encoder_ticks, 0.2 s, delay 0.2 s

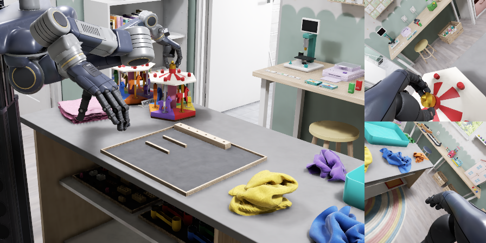R joints 3 106 62 109 -76 -112 -86, 297 -469 386, 1 0 -100, 94 -34 2, 96, tips 15 -12 123, 21 106 124, 4 106 125, -13 107 122, -28 104 102. L joints 84 67 -51 70 48 -78 5, 409 662 226, 0 0 -100, -81 -59 0, 28, tips 16 -27 125, 23 -70 126, 6 -69 125, -10 -40 64, -21 -39 58. Torso joints 577. Base. Camera 502 -1611 816, -2 94 -35, 100 3 2
2086,3253,2751,3289,1180,773,1065,96,15,-12,123,21,106,124,4,106,125,-13,107,122,-28,104,102,3001,2816,1466,2841,2593,1156,2103,28,16,-27,125,23,-70,126,6,-69,125,-10,-40,64,-21,-39,58,577,0,0,2048

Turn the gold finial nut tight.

2086,3254,2750,3288,1180,772,1065,96,15,-12,123,21,106,124,4,106,125,-13,107,122,-28,104,102,2989,2813,1449,2871,2503,1130,2267,10,16,-40,121,23,-63,124,6,-64,124,-10,-40,65,-21,-39,59,576,0,0,2048
